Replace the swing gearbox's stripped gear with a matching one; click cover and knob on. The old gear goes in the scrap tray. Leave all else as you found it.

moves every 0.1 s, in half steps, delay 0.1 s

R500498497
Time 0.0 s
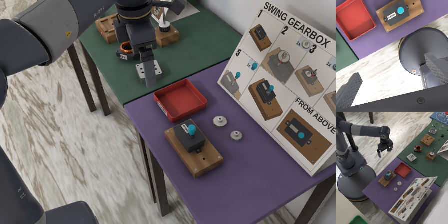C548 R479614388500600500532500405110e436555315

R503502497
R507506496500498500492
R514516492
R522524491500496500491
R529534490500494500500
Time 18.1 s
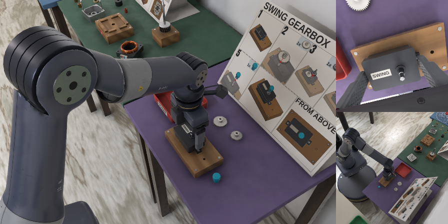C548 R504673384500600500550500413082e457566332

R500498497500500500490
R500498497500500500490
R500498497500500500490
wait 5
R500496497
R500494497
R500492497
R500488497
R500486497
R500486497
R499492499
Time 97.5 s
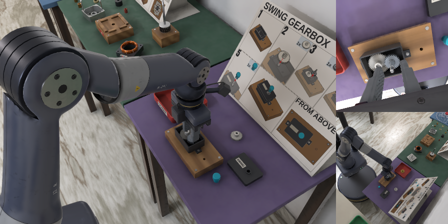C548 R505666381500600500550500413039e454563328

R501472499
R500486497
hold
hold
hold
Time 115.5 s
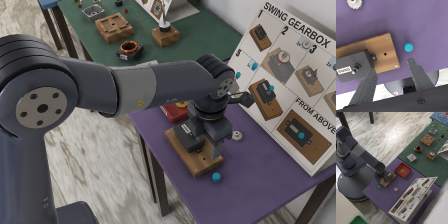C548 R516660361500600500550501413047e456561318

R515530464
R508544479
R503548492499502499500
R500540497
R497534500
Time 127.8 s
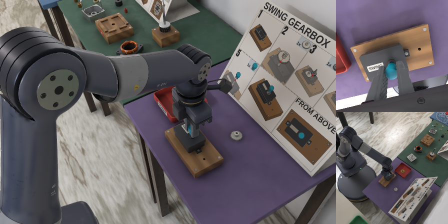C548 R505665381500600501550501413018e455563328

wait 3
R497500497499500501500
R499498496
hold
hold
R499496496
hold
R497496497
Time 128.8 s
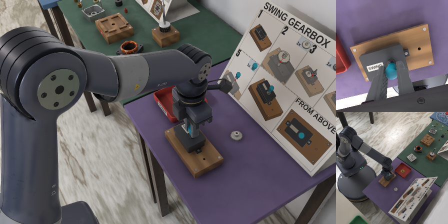C548 R505665381500600501550501413018e455563328

R497496497
hold
R500494497
hold
R499498499
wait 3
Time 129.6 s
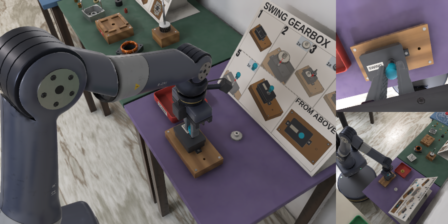C548 R505665381500600500550500413018e455563328

R500498497
hold
hold
R499500499
R499500499500500500516
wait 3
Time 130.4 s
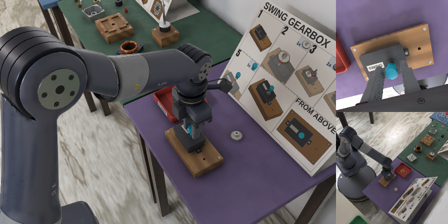C548 R505665381500600500550500413034e455564328

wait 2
R500492497
R500482497
R500468497
R501456499501500499510
R500446500
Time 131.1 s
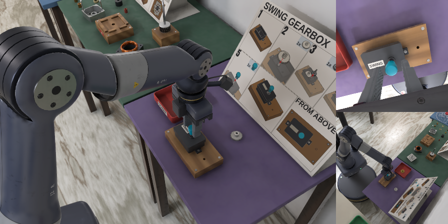C548 R505662381500600500550500413034e454563327

R497438500500500500520
R489430502
R480424505500500500520
R467428509
R454434513500500500520
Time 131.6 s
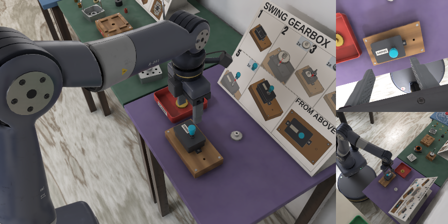C548 R503644382500600501550500413067e448559322

R447438514
R444444514500500503517
R447450514
R453452514500500500511
R459458511
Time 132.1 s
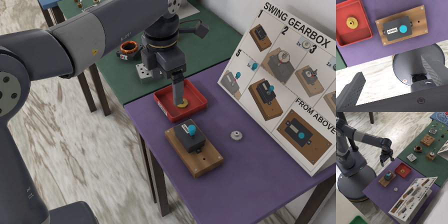C548 R488627387500600500550500413103e439556318

R464466506500500500503
R476476503
R484484501
hold
R499498499
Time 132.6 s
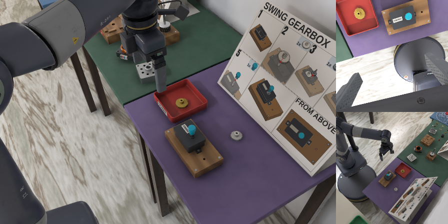C548 R481620389500600500550500413110e436555316

hold
hold
R500498497
hold
hold
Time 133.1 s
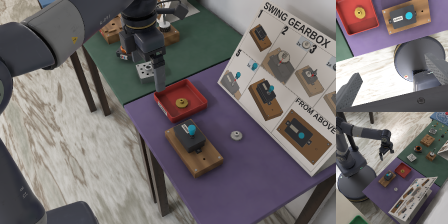C548 R481619389500600500550500413110e437555316

hold
hold
hold
hold
hold
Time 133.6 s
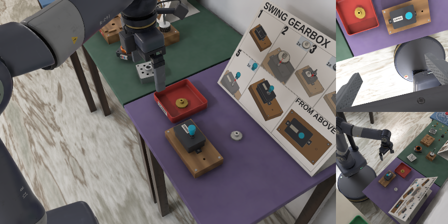C548 R481619389500600500550500413110e437555316

done
